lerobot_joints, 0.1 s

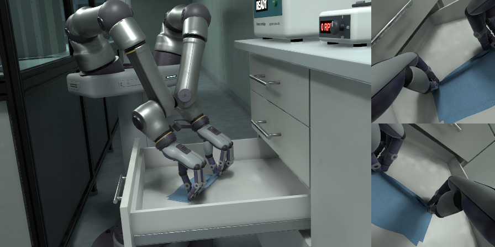R joints 7 79 93 -9 -23 -32, 564 -175 501, -1 0 -100, 88 47 0, 0, tips 17 43 137, 23 56 138, 5 53 137, -12 53 134. L joints -25 93 77 76 -44 -40, 498 -20 502, -1 0 -100, -93 -37 0, 0, tips 16 -43 138, 23 -55 138, 6 -53 138, -12 -53 134. Camera 1449 -838 960, -78 58 -23, 61 79 -7
{"right_j1.pos": 7.5, "right_j2.pos": 78.7, "right_j3.pos": 92.6, "right_j4.pos": -8.9, "right_j5.pos": -23.1, "right_j6.pos": -32.1, "right_grip.pos": 0, "right_thumb_x.pos": 17.0, "right_thumb_y.pos": 43.0, "right_thumb_z.pos": 137.3, "right_index_x.pos": 22.8, "right_index_y.pos": 55.5, "right_index_z.pos": 138.3, "right_middle_x.pos": 5.5, "right_middle_y.pos": 52.6, "right_middle_z.pos": 137.5, "right_ring_x.pos": -11.9, "right_ring_y.pos": 52.5, "right_ring_z.pos": 134.1, "left_j1.pos": -25.4, "left_j2.pos": 92.6, "left_j3.pos": 77.3, "left_j4.pos": 76.1, "left_j5.pos": -44.3, "left_j6.pos": -39.5, "left_grip.pos": 0, "left_thumb_x.pos": 16.4, "left_thumb_y.pos": -42.7, "left_thumb_z.pos": 137.5, "left_index_x.pos": 22.7, "left_index_y.pos": -55.1, "left_index_z.pos": 138.0, "left_middle_x.pos": 5.5, "left_middle_y.pos": -52.7, "left_middle_z.pos": 137.8, "left_ring_x.pos": -11.9, "left_ring_y.pos": -52.8, "left_ring_z.pos": 133.7}

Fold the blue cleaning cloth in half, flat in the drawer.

{"right_j1.pos": 7.1, "right_j2.pos": 80.0, "right_j3.pos": 89.9, "right_j4.pos": -8.9, "right_j5.pos": -22.1, "right_j6.pos": -31.8, "right_grip.pos": 0, "right_thumb_x.pos": 20.6, "right_thumb_y.pos": 76.6, "right_thumb_z.pos": 121.5, "right_index_x.pos": 20.8, "right_index_y.pos": 36.1, "right_index_z.pos": 129.2, "right_middle_x.pos": 5.5, "right_middle_y.pos": 43.6, "right_middle_z.pos": 132.4, "right_ring_x.pos": -11.9, "right_ring_y.pos": 52.9, "right_ring_z.pos": 134.1, "left_j1.pos": -24.3, "left_j2.pos": 93.1, "left_j3.pos": 75.5, "left_j4.pos": 76.0, "left_j5.pos": -43.9, "left_j6.pos": -40.9, "left_grip.pos": 0, "left_thumb_x.pos": 20.3, "left_thumb_y.pos": -76.7, "left_thumb_z.pos": 121.0, "left_index_x.pos": 20.7, "left_index_y.pos": -34.6, "left_index_z.pos": 127.9, "left_middle_x.pos": 5.5, "left_middle_y.pos": -42.6, "left_middle_z.pos": 132.1, "left_ring_x.pos": -12.5, "left_ring_y.pos": -53.1, "left_ring_z.pos": 133.9}
